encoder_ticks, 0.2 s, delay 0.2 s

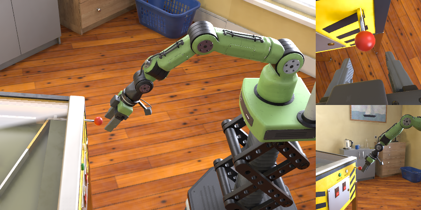R joints -5 67 -7 75 -4 5 6, 639 12 829, 54 -1 -84, -1 -100 0, 58. Torso joints 230. Camera 628 1159 1875, -11 -76 -64, -99 10 6
1993,2813,1965,2899,1999,2104,2116,58,230

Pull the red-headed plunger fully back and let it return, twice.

2012,2920,1974,2607,1998,2288,2124,58,230
